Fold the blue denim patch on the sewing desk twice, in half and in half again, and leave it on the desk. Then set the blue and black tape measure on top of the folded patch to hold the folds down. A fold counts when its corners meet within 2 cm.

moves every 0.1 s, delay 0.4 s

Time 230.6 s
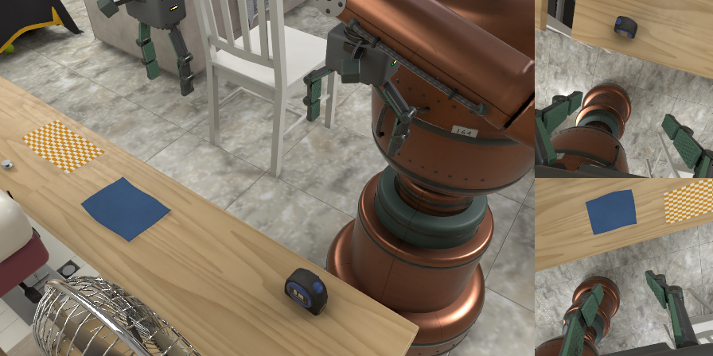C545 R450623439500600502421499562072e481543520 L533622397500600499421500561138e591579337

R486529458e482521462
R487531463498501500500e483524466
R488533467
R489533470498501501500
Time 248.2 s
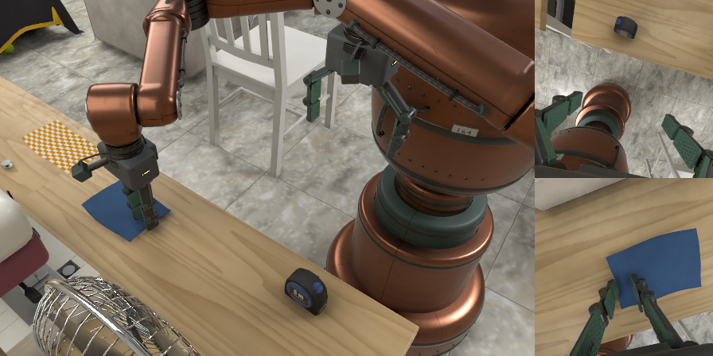C545 R437675400498600502425497566028e455604487 L533622397500600500421500561138e591579337

hold
hold
hold
hold
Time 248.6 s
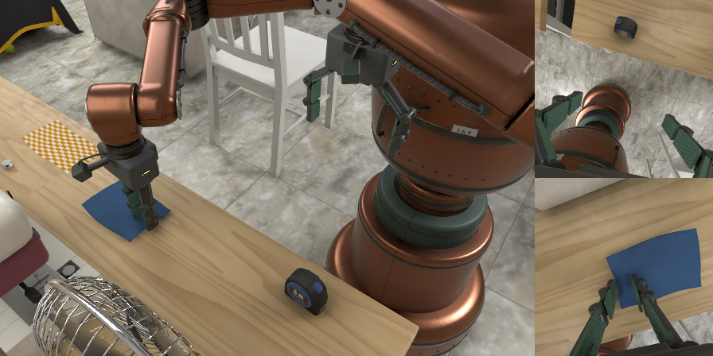C545 R437675400498600502425497566028e455604487 L533622397500600500421500561138e591579337

hold
hold
hold
hold
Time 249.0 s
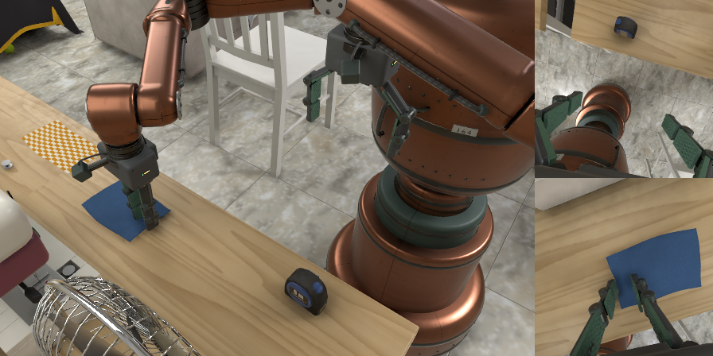C545 R437675400498600502425497566028e455604487 L533622397500600500421500561138e591579337

hold
hold
hold
hold
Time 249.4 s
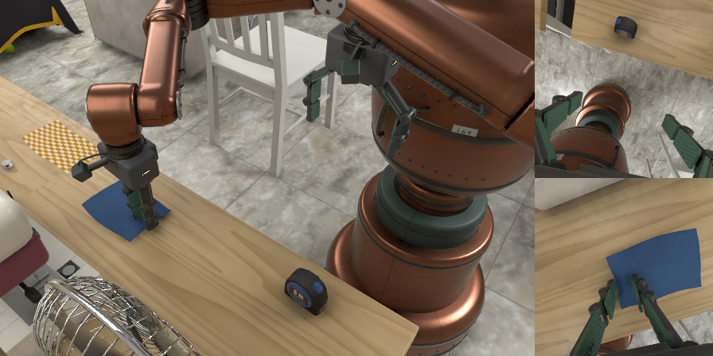C545 R437675400498600502425497566028e455604487 L533622397500600500421500561138e591579337

hold
hold
hold
hold
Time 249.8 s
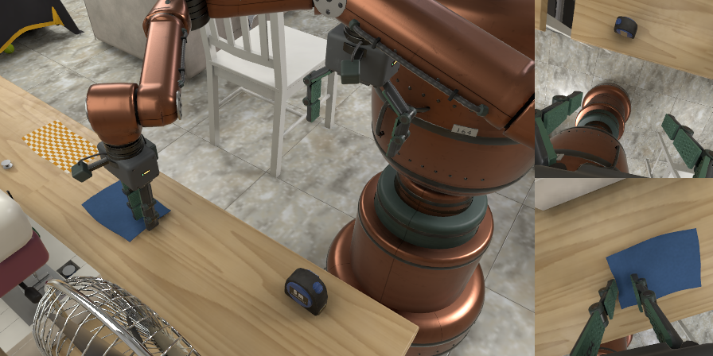C545 R437675400498600502425497566028e455604487 L533622397500600500421500561138e591579337

hold
hold
hold
hold
